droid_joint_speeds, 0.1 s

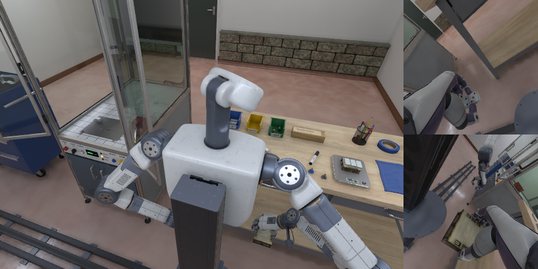R joints -47 51 -10 126 64 -43 -79, 172 -217 820, 14 1 -99, 0 100 1, 75, tips 15 2 126, 21 92 126, 4 92 126, -12 94 122, -27 93 107. L joints -20 43 -64 103 -46 -56 103, 174 198 682, 0 0 -100, -100 -8 0, 13, tips 16 -25 108, 18 -61 110, 6 -45 63, -10 -43 56, -22 -41 51. Torso joints 820. Base. Camera -498 -149 1860, 75 27 -60, 34 -94 0

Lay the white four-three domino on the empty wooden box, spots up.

[0.00, -0.01, 0.00, 0.01, -0.02, -0.01, 0.01, 0.38, 0.000, 0.000, 0.000, 0.000, 0.000, 0.000, 0.000, 0.000, 0.000, 0.000, 0.000, 0.000, 0.000, 0.000, 0.000, 0.00, 0.01, 0.00, 0.00, -0.01, 0.01, 0.01, 1.00, 0.000, 0.000, 0.000, 0.000, 0.000, 0.000, 0.000, 0.000, 0.000, 0.000, 0.000, 0.000, 0.000, 0.000, 0.000, 0.000, 0.001, 0.158, 0.00]
